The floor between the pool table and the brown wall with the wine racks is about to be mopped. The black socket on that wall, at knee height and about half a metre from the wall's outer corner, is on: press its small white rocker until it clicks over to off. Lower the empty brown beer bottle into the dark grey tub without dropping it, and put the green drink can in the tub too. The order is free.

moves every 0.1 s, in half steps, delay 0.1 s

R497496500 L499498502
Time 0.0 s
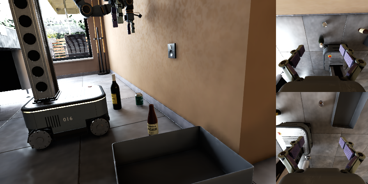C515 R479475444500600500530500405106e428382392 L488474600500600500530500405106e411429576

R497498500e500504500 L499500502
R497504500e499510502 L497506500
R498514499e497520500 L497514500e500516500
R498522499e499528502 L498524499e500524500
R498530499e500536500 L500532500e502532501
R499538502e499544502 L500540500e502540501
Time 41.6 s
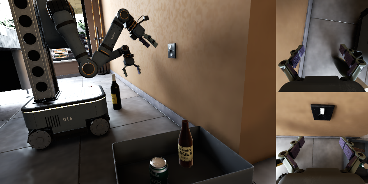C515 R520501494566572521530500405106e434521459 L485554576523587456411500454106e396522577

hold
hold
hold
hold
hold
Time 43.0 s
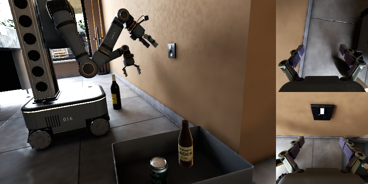C515 R520501494566572521530500405106e434521458 L485554575523587456411500454106e396522577

done
